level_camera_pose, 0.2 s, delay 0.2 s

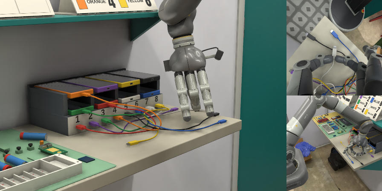R 147 317 1242, 19 96 -19, -8 -18 -98, 4, tips 0 -15 159, 30 95 176, 0 12 161, -30 95 176. Camera 352, 0 22 98, 100 1 0
R537579561519596481492482402004t500500500i500500500m500500500r500500500

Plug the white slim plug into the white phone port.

R534575561523597500539490408000t500513492m500481489
